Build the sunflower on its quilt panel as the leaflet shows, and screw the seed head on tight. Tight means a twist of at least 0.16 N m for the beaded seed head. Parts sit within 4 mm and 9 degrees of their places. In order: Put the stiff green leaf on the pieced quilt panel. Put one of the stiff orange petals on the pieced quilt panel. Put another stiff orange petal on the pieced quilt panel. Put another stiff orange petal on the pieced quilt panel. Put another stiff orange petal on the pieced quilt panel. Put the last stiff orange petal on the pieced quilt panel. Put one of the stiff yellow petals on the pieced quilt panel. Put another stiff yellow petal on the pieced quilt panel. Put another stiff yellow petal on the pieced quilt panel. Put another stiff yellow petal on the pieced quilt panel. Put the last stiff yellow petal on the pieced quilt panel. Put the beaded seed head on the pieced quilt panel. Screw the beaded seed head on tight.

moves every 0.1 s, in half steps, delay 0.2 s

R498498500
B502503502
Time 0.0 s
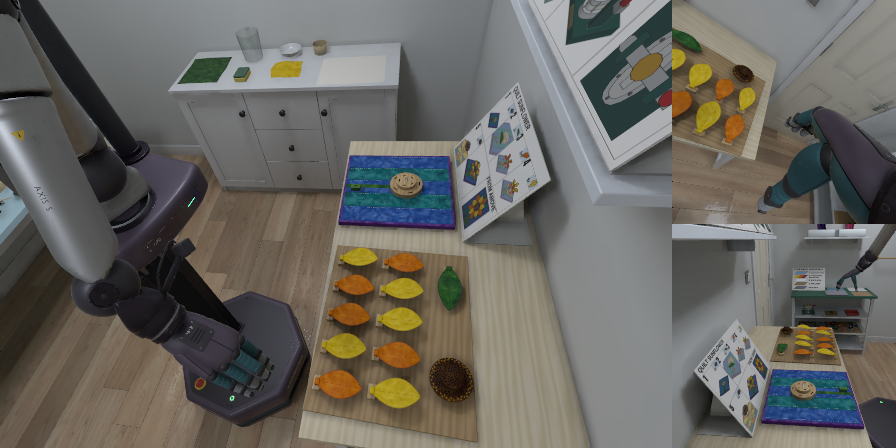C551 R440646297500600500592500462096t515488623i521606624m504606625r487607622l472604602e396523353

B507512508
B513524515
B519536522
B524545528
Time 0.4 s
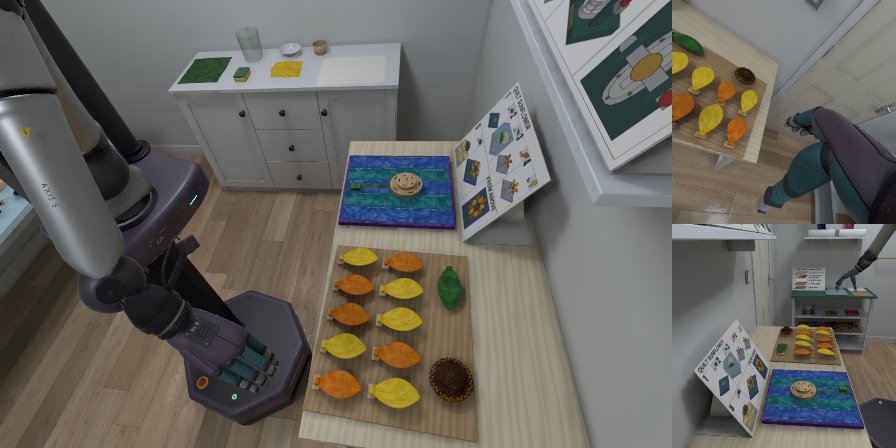C551 R443646300500600500593500463096t515488623i521606624m504606625r487607622l472604602e398523355

B527551532
B528554534
B528554534
B527552533
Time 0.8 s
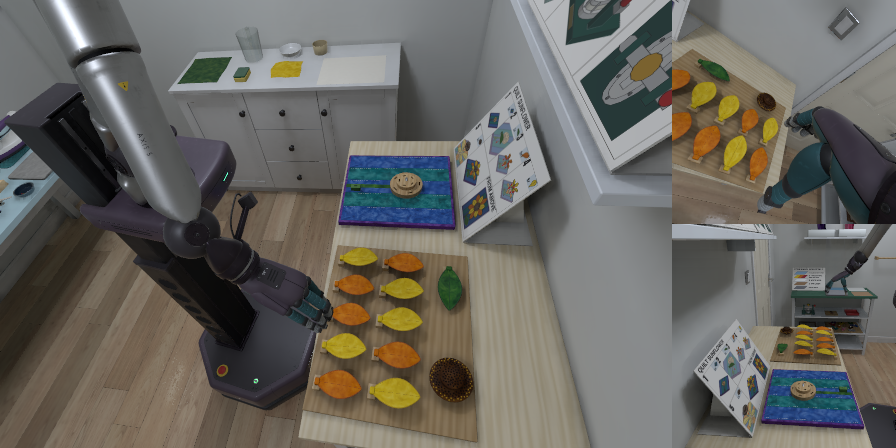C551 R468646324500600500596500472096t515488623i521606624m504606625r487607622l472604602e416523372

B525547529
B521539524
B515528518
B509517512
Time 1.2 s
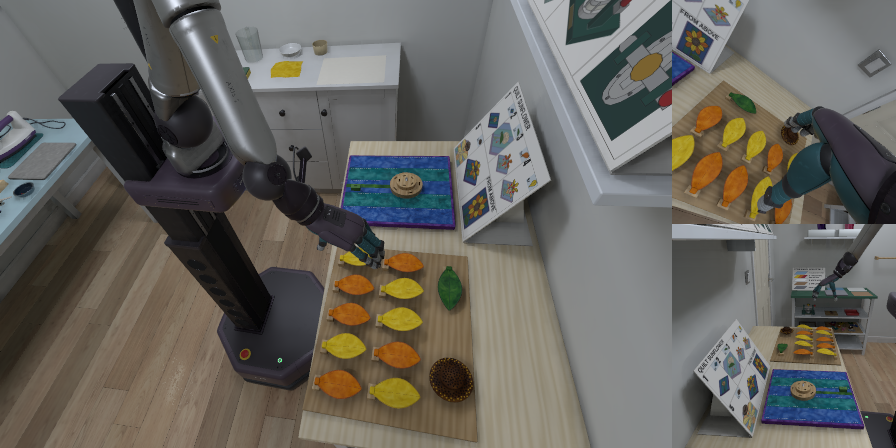C551 R491646351500600500598500481096t515488623i521606624m504606625r487607622l472604602e435523394

R494500494
hold
hold
hold
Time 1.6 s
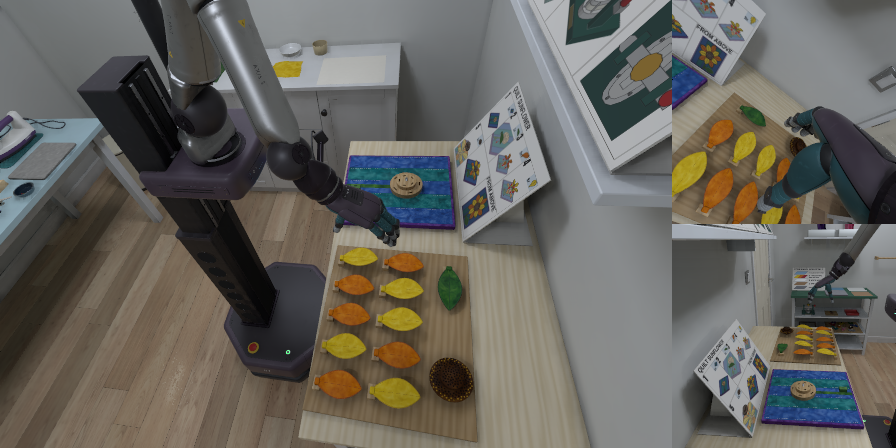C551 R497646359500600500599500483096t515488623i521606624m504606625r487607622l472604602e442523403

hold
hold
hold
hold
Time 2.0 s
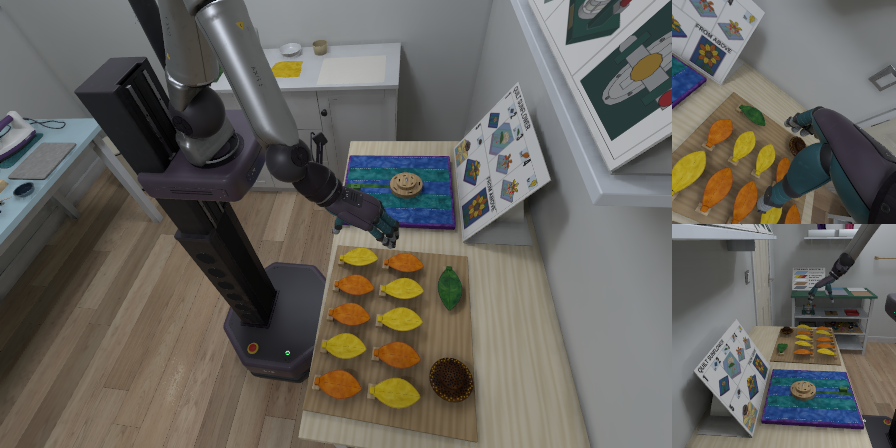C551 R497646359500600500599500483096t515488623i521606624m504606625r487607622l472604602e442523403

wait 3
R498498500e492506506
Re488508508
Re484512510
Re482512510
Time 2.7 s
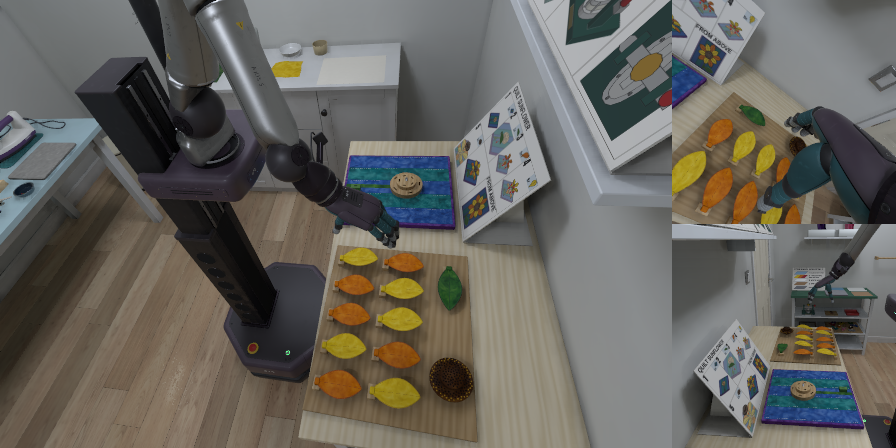C551 R497646359500600500599500483096t515488623i521606624m504606625r487607622l472604602e442523403

Re480516512
Re478518514
R498498500e476520516
Re474524518
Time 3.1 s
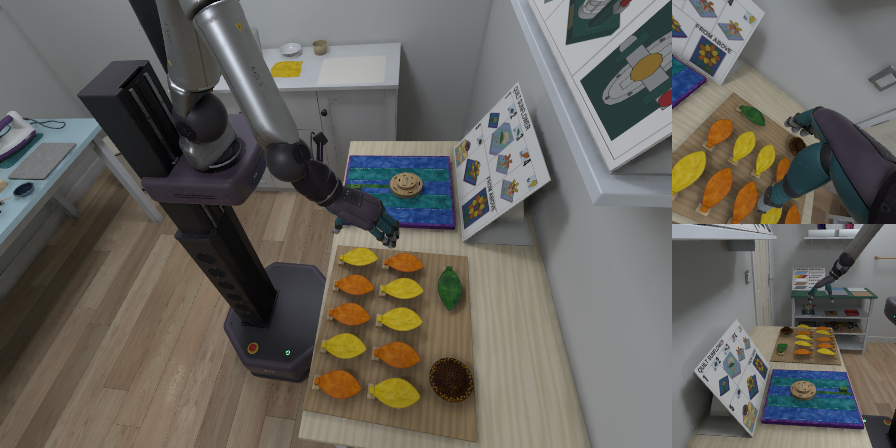C551 R497646359500600500599500483096t515488623i521606624m504606625r487607622l472604602e439526405

Re472526518
Re468530520
Re466532520
Re464536520
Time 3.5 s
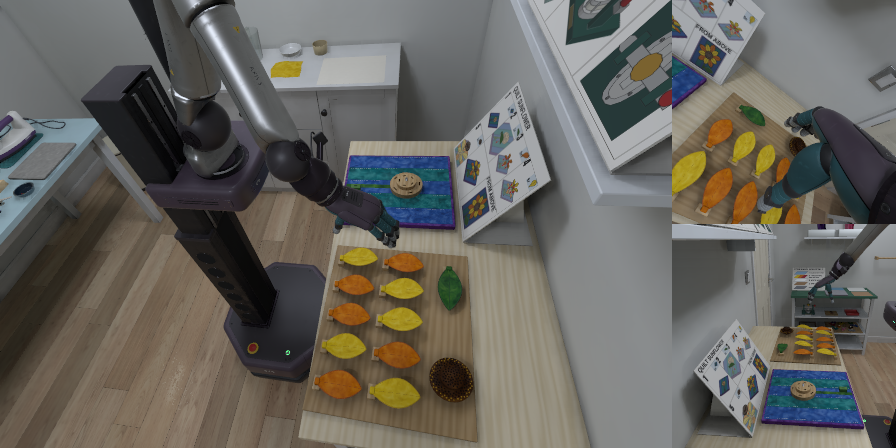C551 R497646359500600500599500483096t515488623i521606624m504606625r487607622l472604602e435529408

Re464538520
R498498500e462540518
Re462542518
Re462544516
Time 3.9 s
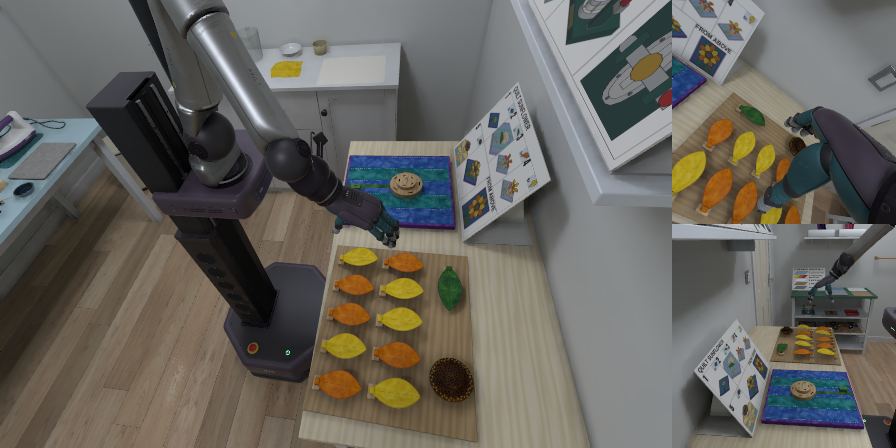C551 R497646359500600500599500483096t515488623i521606624m504606625r487607622l472604602e429535411

Re462546514
Re462548514
Re462550512
Re464552510
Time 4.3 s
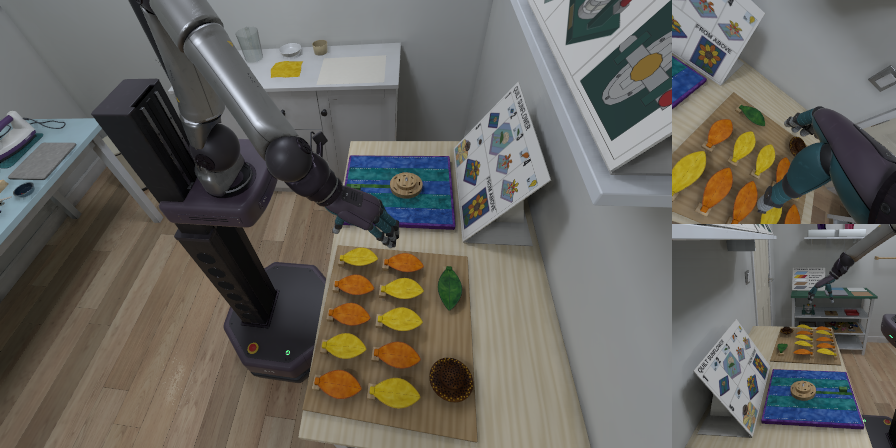C551 R497646359500600500599500483096t515488623i521606624m504606625r487607622l472604602e423543414

Re464552510
Re466552508
Re468552508
Re470552506
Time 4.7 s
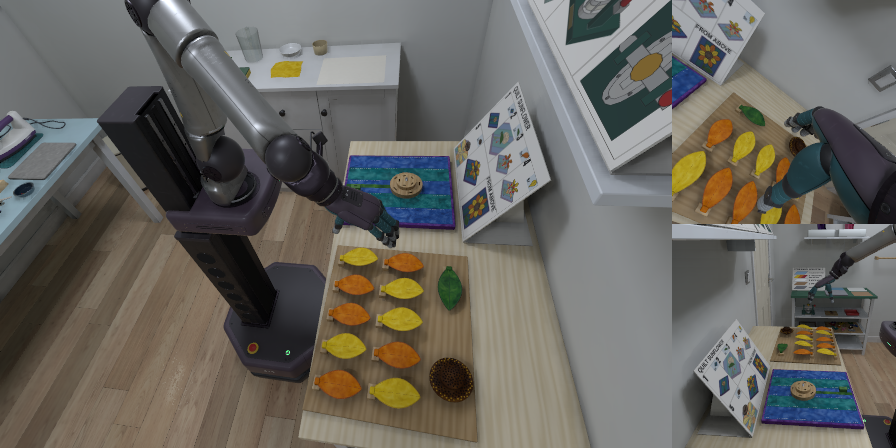C551 R497646359500600500599500483096t515488623i521606624m504606625r487607622l472604602e417551416

Re472552506
Re474552504
Re476552504
Re478552504
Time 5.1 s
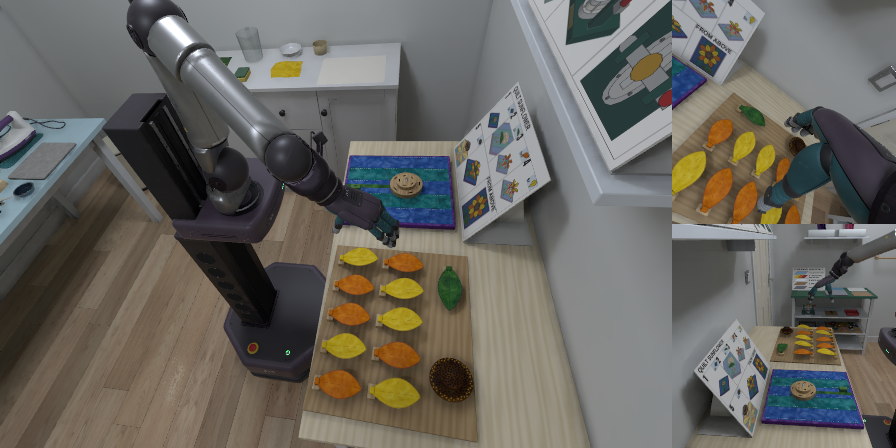C551 R497646359500600500599500483096t515488623i521606624m504606625r487607622l472604602e412560417

Re480552504
Re482552504
Re484552504
Re486552502
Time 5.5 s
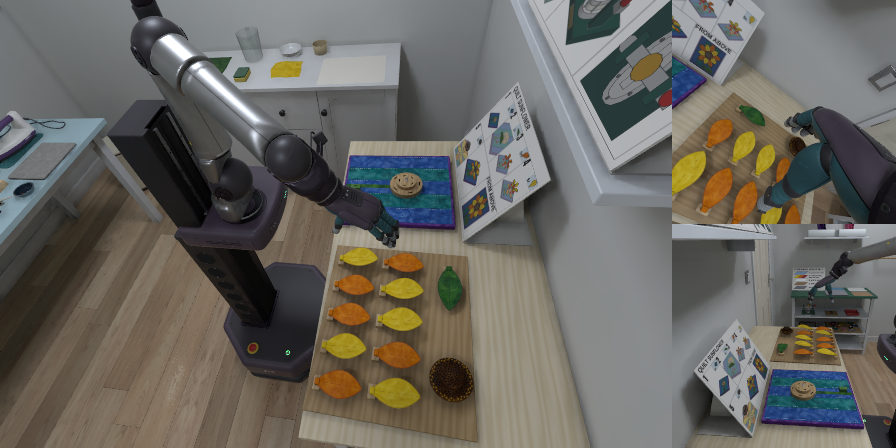C551 R497646359500600500599500483096t515488623i521606624m504606625r487607622l472604602e408569418

Re488552502
Re488552502
R498500500e490552502
Re492552502
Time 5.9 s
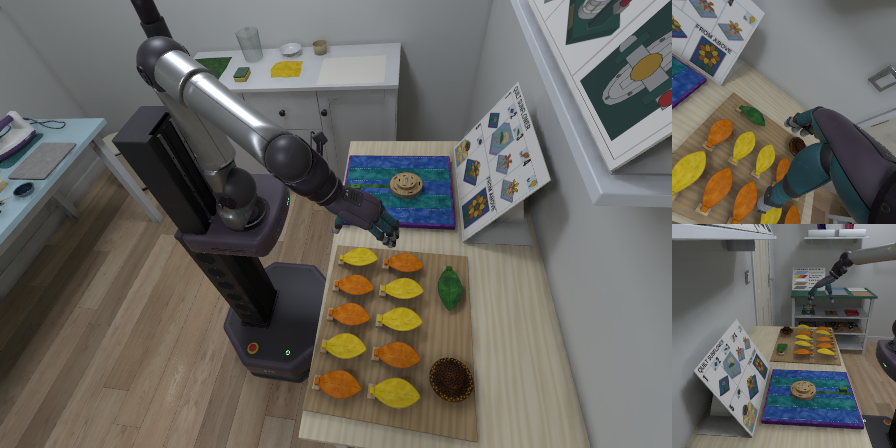C551 R497646359500600500599500483096t515488623i521606624m504606625r487607622l472604602e405577418

Re494552502
Re496548500
Re498542500
Re498536500
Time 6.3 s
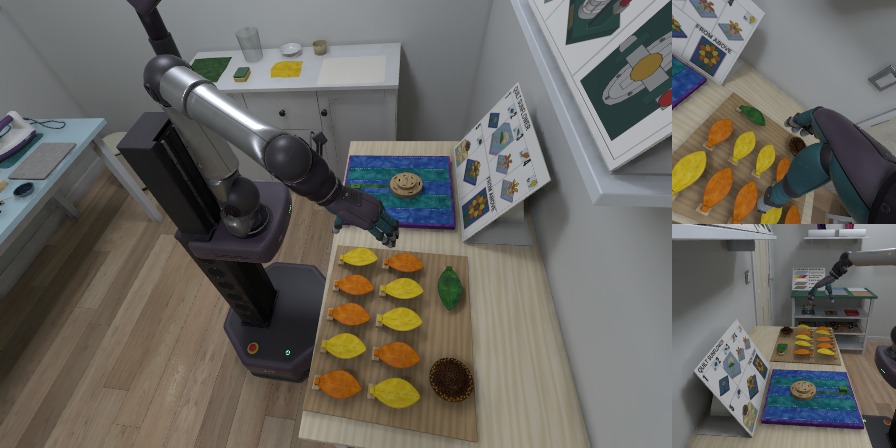C551 R497646359500600500599500483096t515488623i521606624m504606625r487607622l472604602e404586419

Re500530500
Re500526500
R498502500e500522500
Re500520500
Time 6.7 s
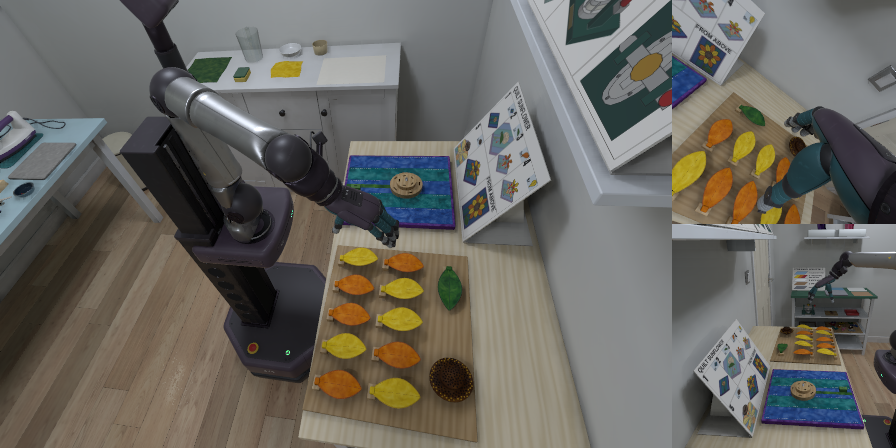C551 R497646359500600500599500483096t515488623i521606624m504606625r487607622l472604602e403593419

hold
hold
Re500508500
hold
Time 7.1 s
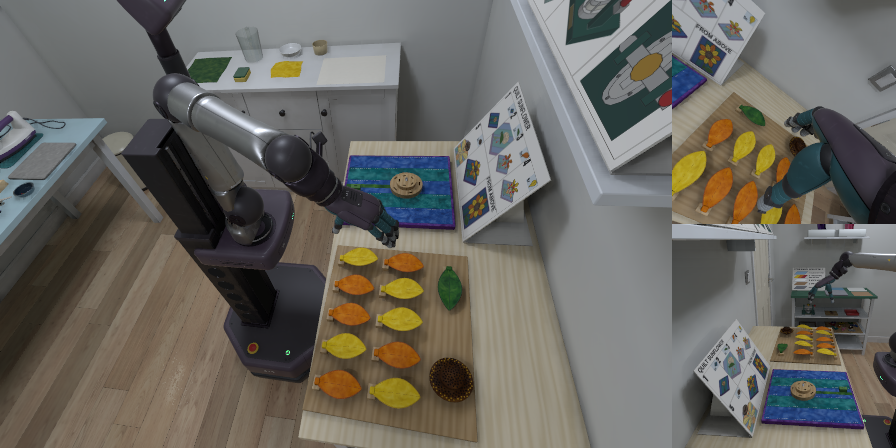C551 R497646359500600500599500483096t515488623i521606624m504606625r487607622l472604602e403596419

hold
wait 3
R500502500
R502504504502496498500
R506508510502492494500
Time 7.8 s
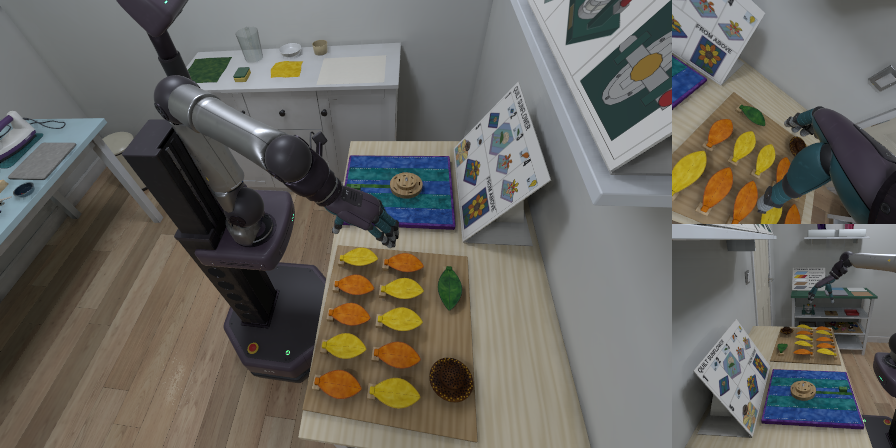C551 R497646359500600500599500483096t515488623i521606624m504606625r487607622l472604602e403597419

R508512514504488490500
R510518520504486486500
R512520524506482484500
R516522526506480480500
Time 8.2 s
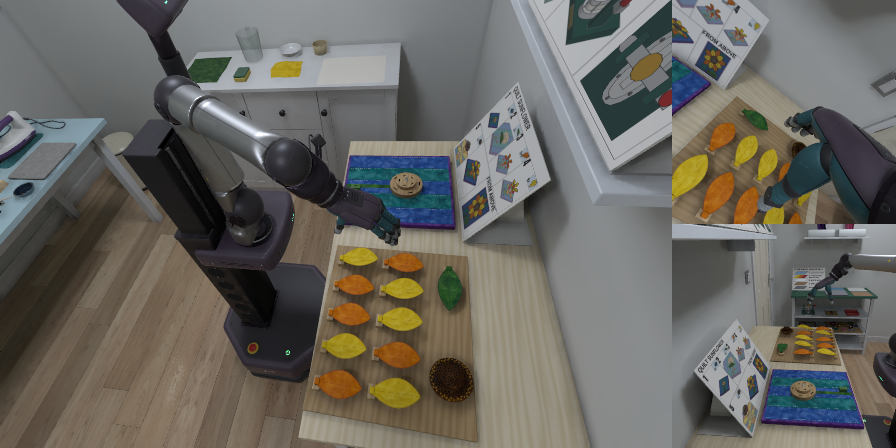C551 R498648361503600501599497488096t515488623i521606624m504606625r487607622l472604602e403597419

R518524528506480476500
R520524528504482470500
R518524526504484466500
R518524520502488462500e494500506
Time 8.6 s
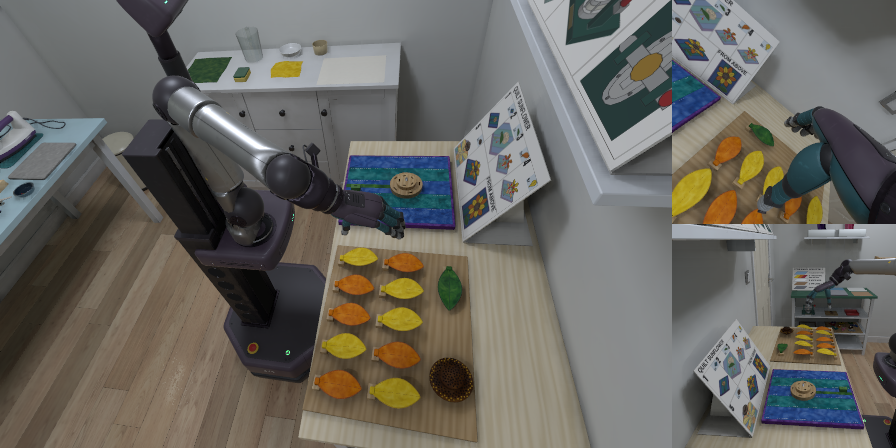C551 R501652365515599505599485499096t515488623i521606624m504606625r487607622l472604602e402597419

R516524512500494462500e496500508
R514524504495500460500
R510524494493508460500
R506524478492518462500
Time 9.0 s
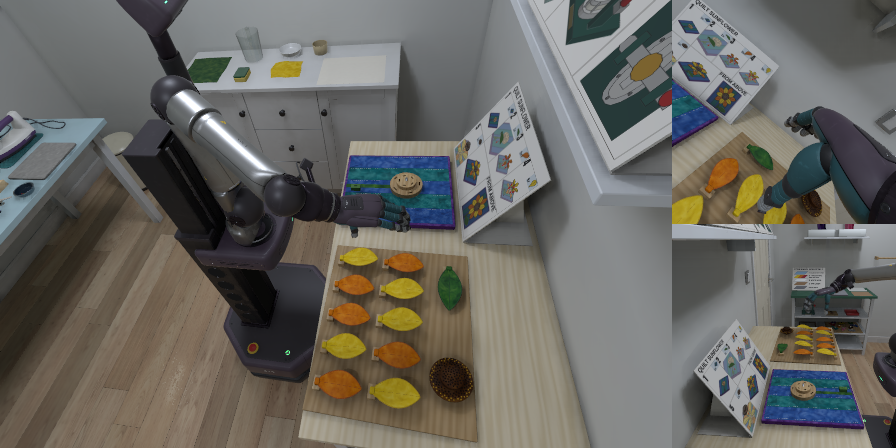C551 R506655369535593507593465505096t515488623i521606624m504606625r487607622l472604602e401597419

R501524460490528468500
R495524442488542474500e496500508
R489522420490554482500e498500510
R481518402492568492500e498502510
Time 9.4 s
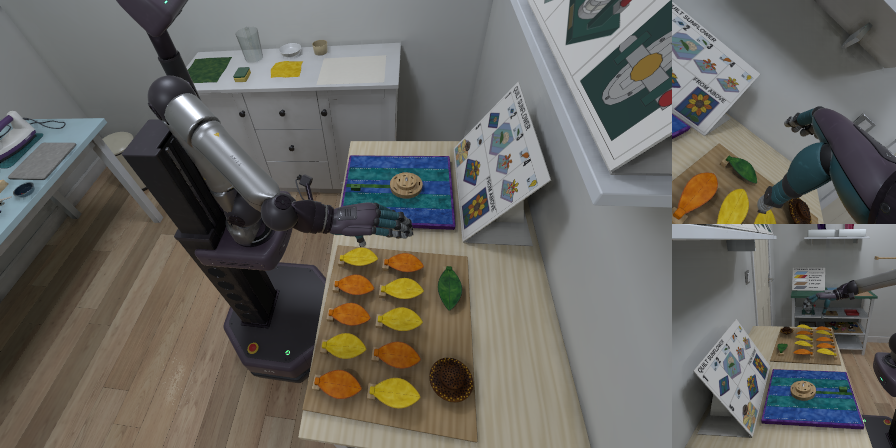C551 R508659364554584498584446498096t515488623i521606624m504606625r487607622l472604602e399597420

R475514396500574502500e500502510
R469508402508576510500e500500510
R465504416516574512500
R463500434520570514500
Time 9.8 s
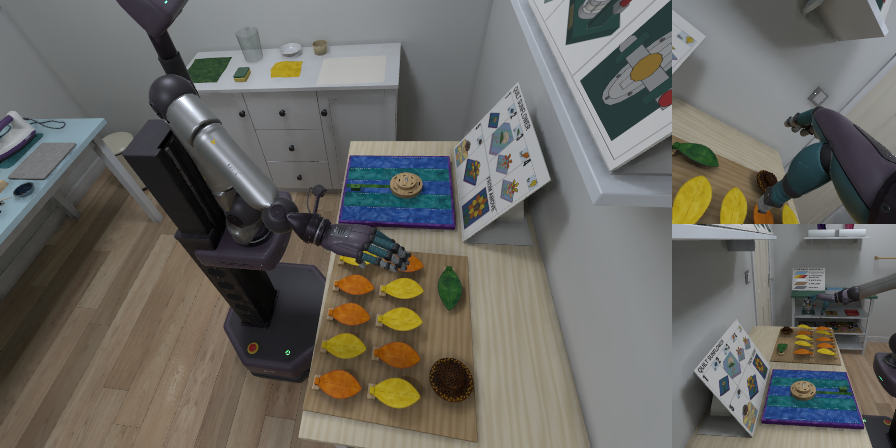C551 R505662348552581475575442469096t515488623i521606624m504606625r487607622l472604602e399598421

R463500454524564514500e504500506
R466500474528560514500e506500506
R466504492530554514500e508500508
R470508508530546516500e508500504
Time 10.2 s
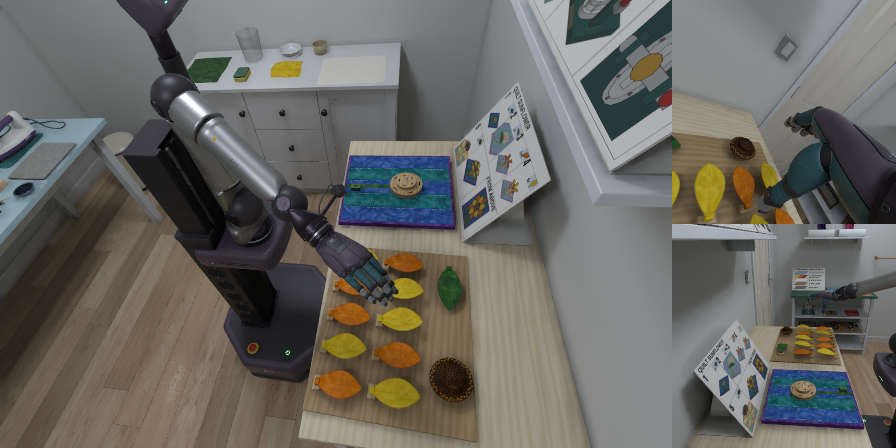C551 R498663337534588468560453435096t515488623i521606624m504606625r487607622l472604602e400597422

R476510524530538516500e508500502
R487512540530530518500e510498500
R497510554530520518500e510498500
R507506564528510520500e512498498
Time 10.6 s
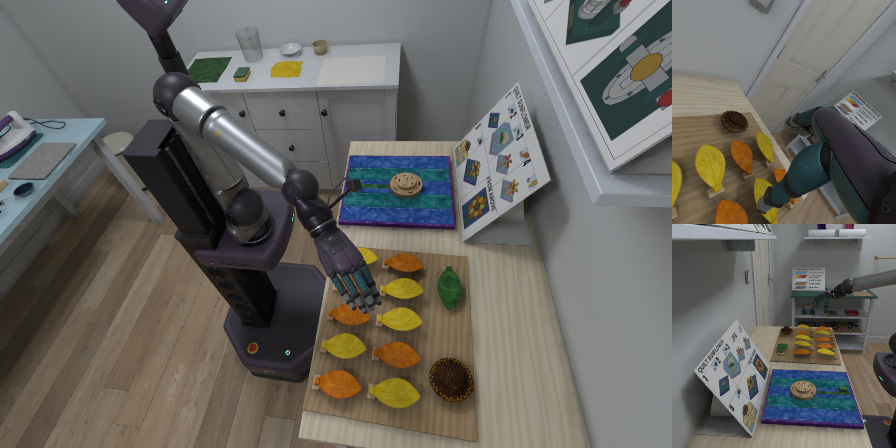C551 R493665339518596477543471415096t515488623i521606624m504606625r487607622l472604602e401597423

R515504570524500520500e512500498
R521500568520494518500
R521500562518490516500
R519498550514490512500
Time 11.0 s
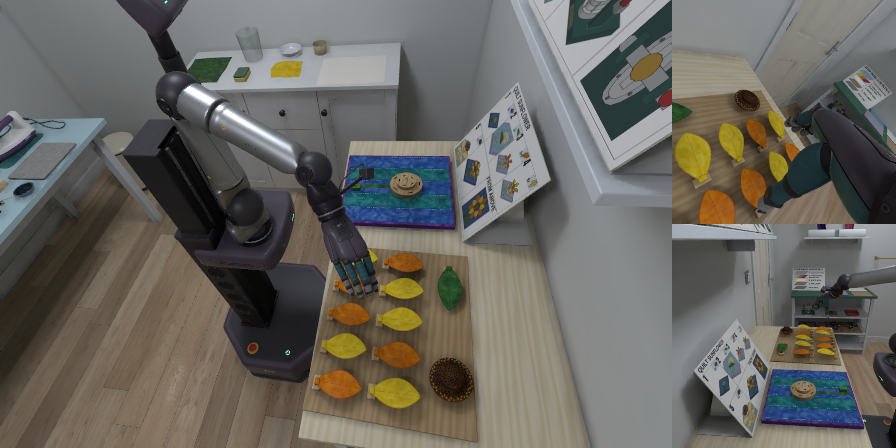C551 R494666350507599491540489409096t515488623i521606624m504606625r487607622l472604602e403597423

R512498536510492508500
R506498522
hold
hold
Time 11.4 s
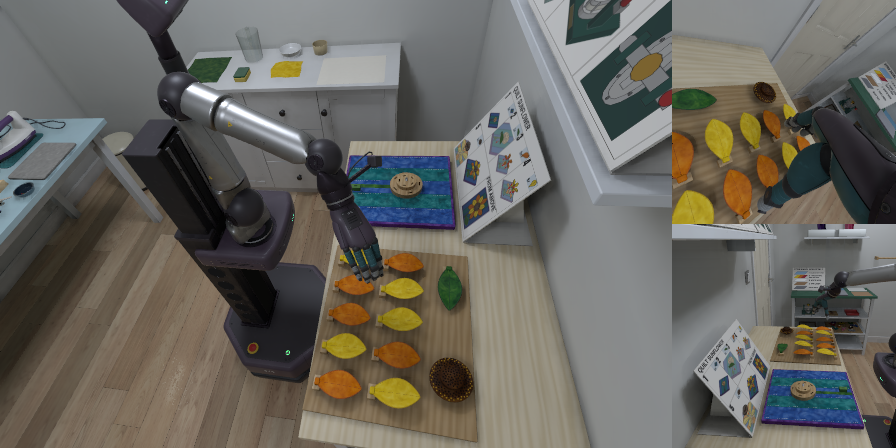C551 R496666358500600499545499411096t515488623i521606624m504606625r487607622l472604602e404597422

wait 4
R498500498
hold
hold
E495498
E474490
E443479
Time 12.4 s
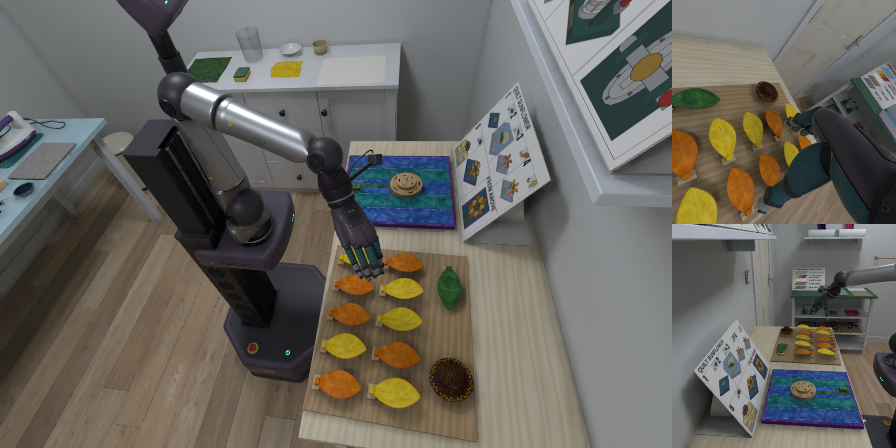C551 R496666359500600500546500411096t515488623i521606624m504606625r487607622l472604602e404597422

E415469
E404464
E414468
E442478
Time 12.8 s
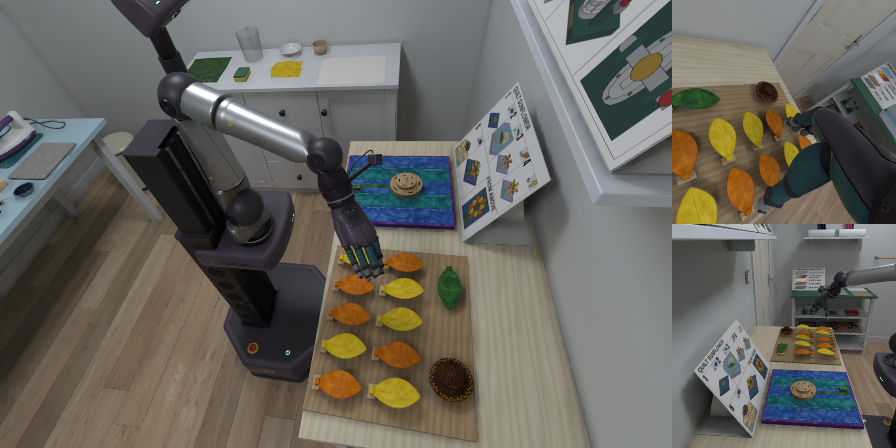C551 R496666359500600500546500411096t515488623i521606624m504606625r487607622l472604602e404597422

hold
hold
hold
hold
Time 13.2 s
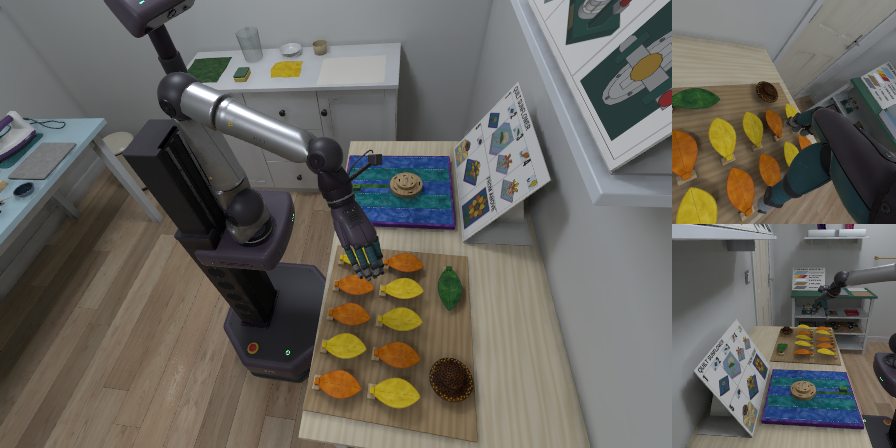C551 R496666359500600500546500411096t515488623i521606624m504606625r487607622l472604602e404597422

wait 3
Ri499500500m500495500r500499500
Ri497500500m500471496r500482501l500495503
Ri496500500m501447477r501452490l503467506
Ri495500500m502448460r502438461l507440489
Rm502470456r502458450l507444460
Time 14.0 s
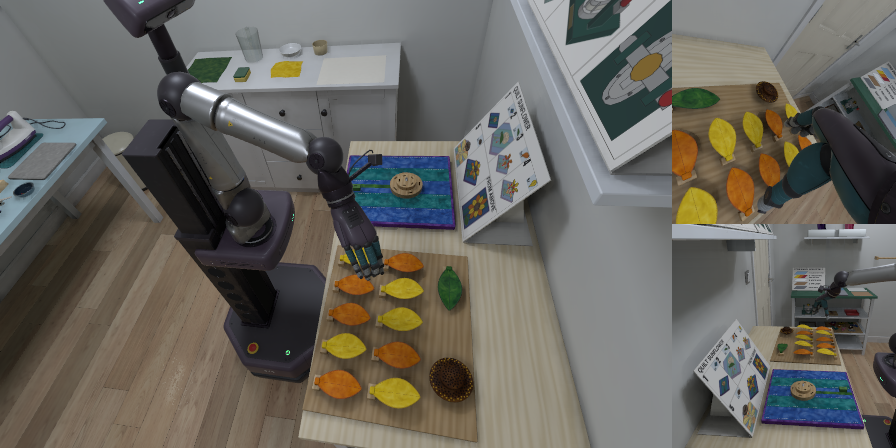C551 R496666359500600500546500411096t515488623i520606624m504596625r488601622l472603603e404597422

Rr501484463l502472455
Rm500499489r501498482l500496471
Rm500500497l501500492
Rr500500495l501500496
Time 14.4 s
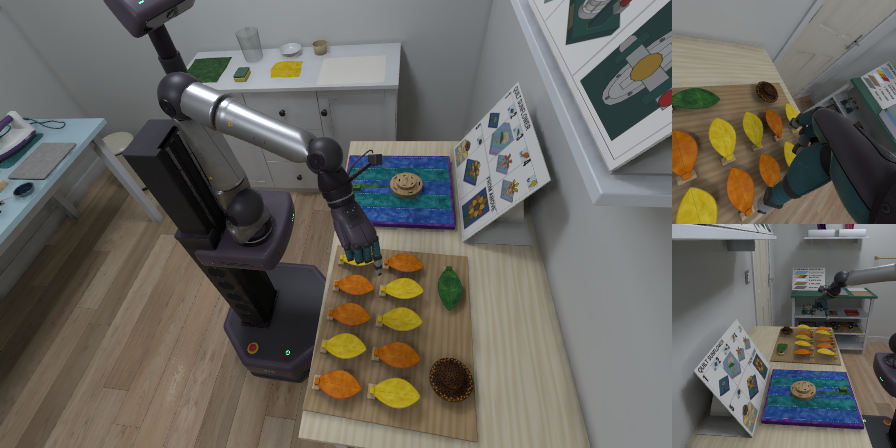C551 R496666359500600500546500411072t515488623i515605624m506544577r490541574l479538571e404597422

Rr500500498l501500498
Rt500503501i500494501r500500498l500501498
R504500500500496500500t500512502i500483502
R514500504500492500500t500511501i500484501
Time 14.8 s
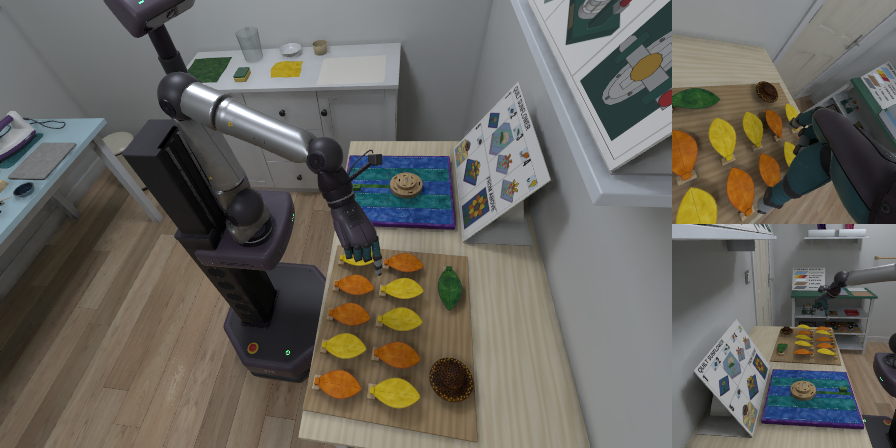C551 R496666359500600500546500411072t515488623i515605624m506544575r490540567l479539560e404597422

R545500511500478500500t500512500i500487500
R580502519499462498500t500509500i500488500
R620512529499444498500t500511500i500487500
R644522535499432498500t500512500i500488500
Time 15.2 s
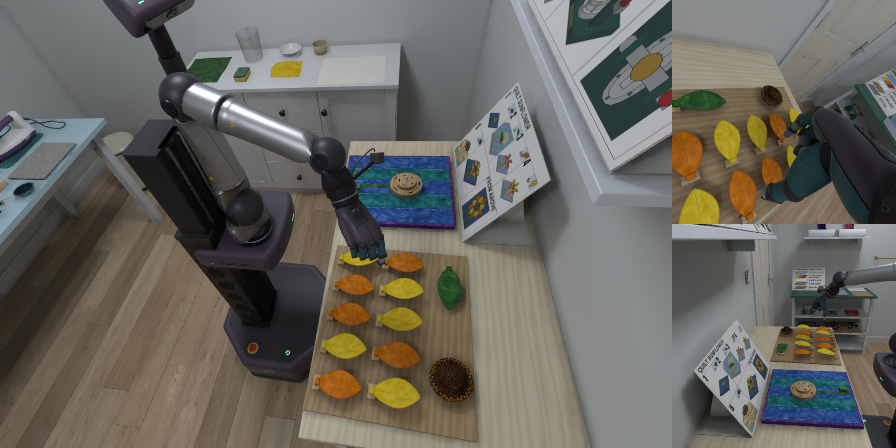C551 R501666360500600500552500415048t515502625i515586625m506544575r490540566l479539560e405597421

R659546541498426497500t500510500i500488500
R662572542498422497500t500510500i500495500e611518416
R657600542497424495500t500509500i500495500e619532402
R648618538499428494500t500510500i500496500
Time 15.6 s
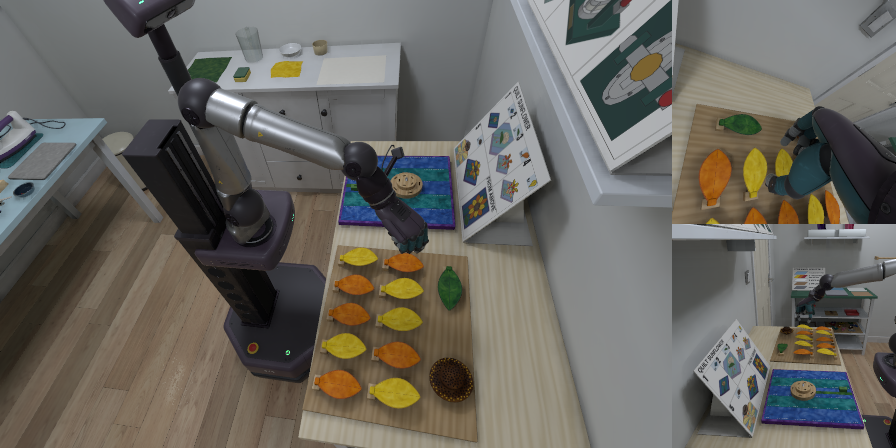C551 R525671366500600499580499441027t515515625i515570625m506544574r490540566l479539560e418597413

R620624529499442494500t500501499i500496499
R587622520502458495500t500502500i500498500
R548604512500476496500t500503499i500497499
R521582504t501510498i501492498m500500498r500501498l500500498
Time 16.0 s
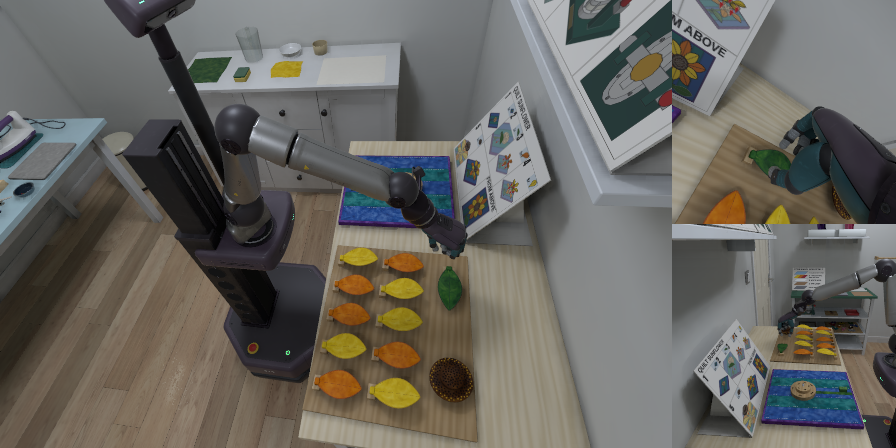C551 R548690372502600498597498476017t515523624i515566625m506544574r490540566l479539560e438604396

R504552502t500501500i499500500m500499500r500501500l501500500
R498530501t500503500i500497500m500500499r500501500l500500499
Rt499498501i499503501m500500501r500500501l500500501
Rt500505499i501496499m500500499r500500499l500500499
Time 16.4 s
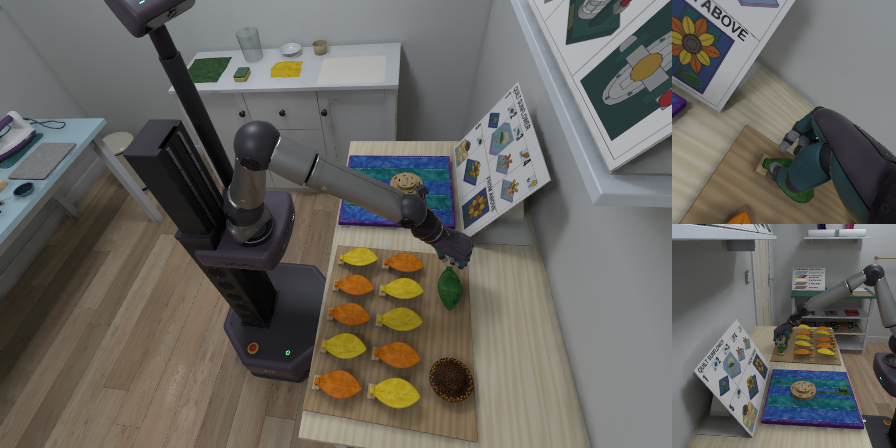C551 R553703373504600499599496483010t516528624i515563624m506543574r490541565l479539559e447609390

Rt500499501i500504501m500500501r500500501l500500501
hold
Ri499504501
hold
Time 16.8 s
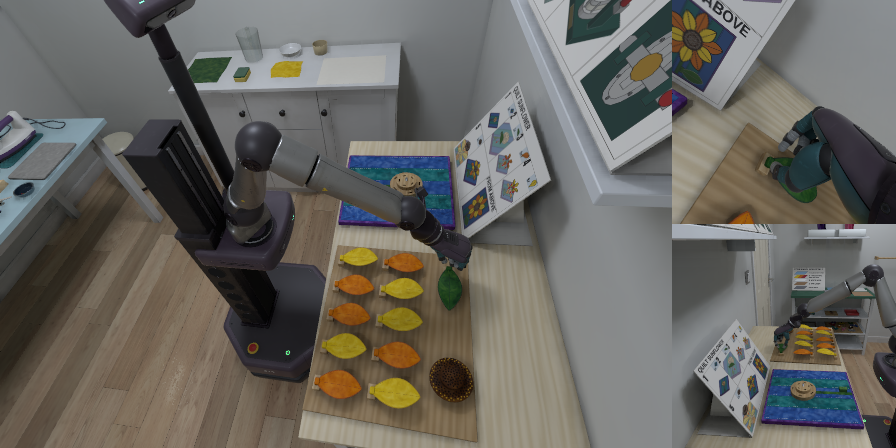C551 R553704373504600499598496483009t515529624i516563625m506543574r490541566l479539559e448610389

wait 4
R496510498502502499500
R494522494502504499500
R493532492
R495532496
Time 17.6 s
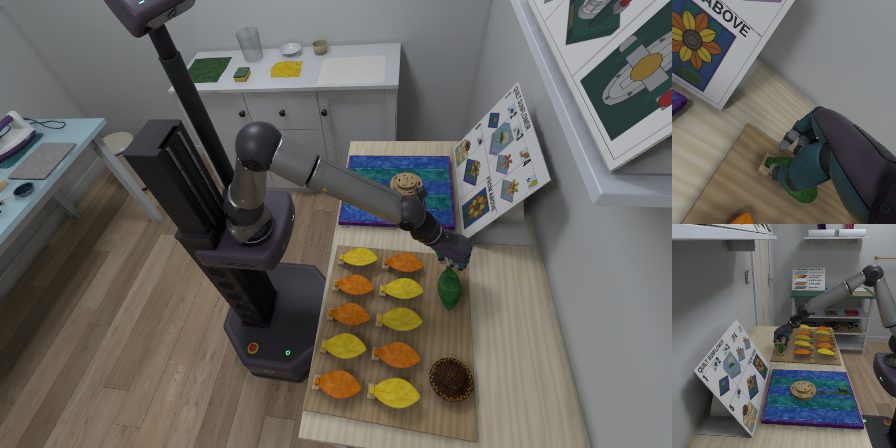C551 R553705373504600499598496483012t515527625i515566626m506544574r490541566l478539560e448610389

R496526498
R497520499
hold
hold
